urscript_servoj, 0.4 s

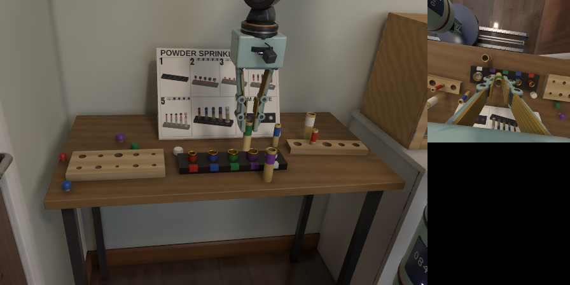R joints 33 22 120 0 38 57, 535 -334 954, -1 0 -100, 100 0 -1, 22. Torso joints 20. Base. Camera 803 509 1368, -18 -86 -48, -98 17 6
servoj([0.5815, 0.3789, 2.0985, -0.0074, 0.6710, 0.9962])
rq_move(224)
set_torso([0.020])
set_base([0.000, 0.000, 0.0000])

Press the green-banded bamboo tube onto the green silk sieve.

servoj([0.5868, 0.3757, 2.1047, 0.0038, 0.6592, 0.9822])
rq_move(255)
set_base([0.038, 0.000, -0.0001])
